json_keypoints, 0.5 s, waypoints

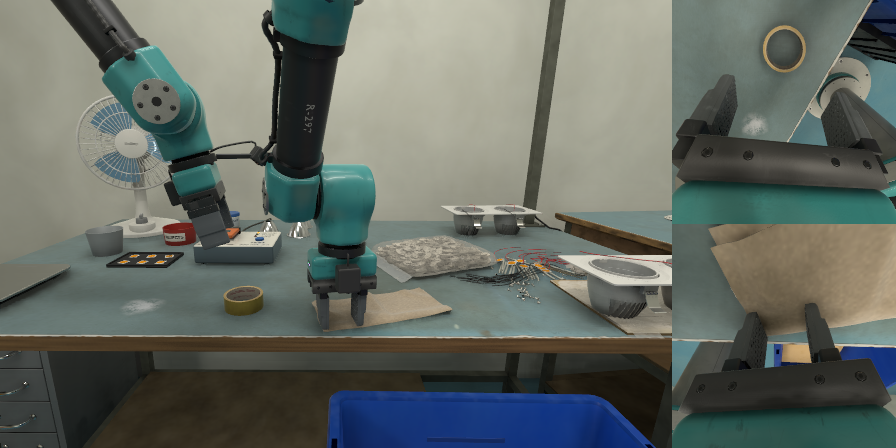R 641 -31 16, 0 1 -100, 71 -71 -1, 42. L 579 161 137, 19 -18 -97, -71 -70 0, 90. Camera 223 -285 277, 82 52 -23, 53 -85 1
{"right": {"points": [642.1, -32.0, 135.8, 619.5, -9.2, 16.1, 663.5, -53.0, 15.6]}, "left": {"points": [556.9, 183.4, 252.8, 540.1, 122.5, 136.9, 618.3, 200.3, 137.1]}}

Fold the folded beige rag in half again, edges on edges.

{"right": {"points": [652.9, -39.4, 161.1, 629.4, -16.0, 41.6, 673.9, -59.5, 40.5]}, "left": {"points": [556.9, 183.4, 252.8, 540.1, 122.5, 136.9, 618.3, 200.2, 137.1]}}
